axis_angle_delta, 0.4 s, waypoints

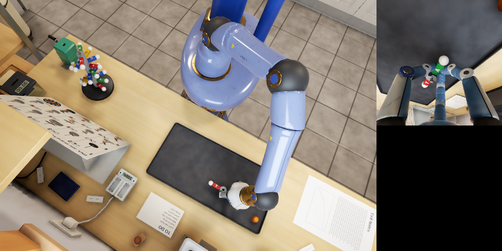R 526 201 35, -6 -21 -97, 96 -28 0, 8, tips 0 -17 146, 6 7 143, -5 7 143. Base. Camera 677 28 961, -38 -5 -92, -28 96 6

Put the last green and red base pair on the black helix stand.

position: -1.4 -4.0 6.2; rotation: -0.87 -0.02 -0.49 0.1; gripper: 0.4; thumb: 0.0 2.1 -1.2; index: -1.7 -1.4 -1.4; middle: 1.6 -1.3 -1.3
base: 0.0 0.0 0.0
